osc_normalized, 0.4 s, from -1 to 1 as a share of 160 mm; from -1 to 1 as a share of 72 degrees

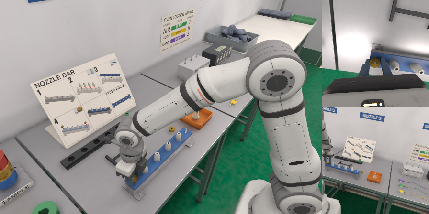R 500 196 78, 0 0 -100, 17 -99 0, 31. Base. Camera 205 504 716, 43 -66 -61, -82 -57 4

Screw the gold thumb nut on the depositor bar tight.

[0.000, 0.000, 0.000, 0.000, 0.000, 0.004, 0.67, 0.000, 0.000, 0.000]
